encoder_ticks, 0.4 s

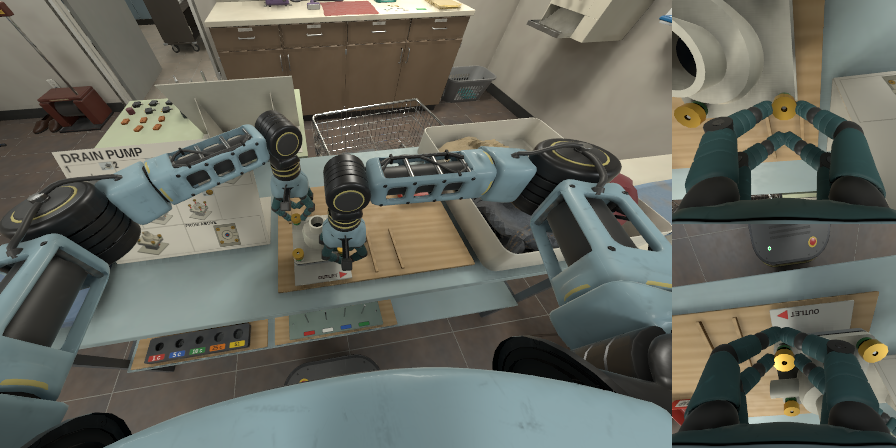R joints 84 34 -91 120 83 -89 3, 363 -64 120, 0 0 -100, 11 99 0, 0, tips 19 -8 126, 19 2 124, -19 18 131, -19 -17 131. L joints 81 18 -85 81 81 -91 -34, 506 36 120, 0 0 -100, 12 99 0, 19, tips 19 18 130, 19 -18 131, -19 -5 126, -19 5 126. Torso joints 710. Base. Head -9 54. Camera 126 -12 580, 57 -9 -82, -15 -99 0
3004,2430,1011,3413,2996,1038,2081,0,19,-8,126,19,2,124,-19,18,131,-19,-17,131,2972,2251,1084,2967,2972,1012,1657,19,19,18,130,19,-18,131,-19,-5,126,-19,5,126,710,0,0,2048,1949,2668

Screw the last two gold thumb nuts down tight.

3004,2435,1011,3414,2992,1043,2054,23,19,-24,131,19,24,131,-19,23,131,-19,-24,131,2970,2253,1085,2970,2970,1011,1691,24,19,21,130,19,-21,131,-19,-8,127,-19,9,127,710,0,0,2048,1949,2668
